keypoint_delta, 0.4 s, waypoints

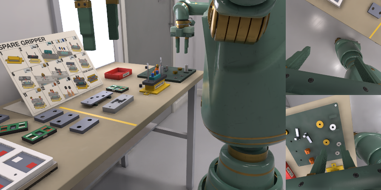R 189 276 1351, -1 100 0, 86 0 -51, 33. L -83 77 532, 0 100 0, 26 0 97, 110. Base. Camera 400, -1 35 94, 100 4 0

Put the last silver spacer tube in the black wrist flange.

R530558532500500502500500502 L500500500 B500500500
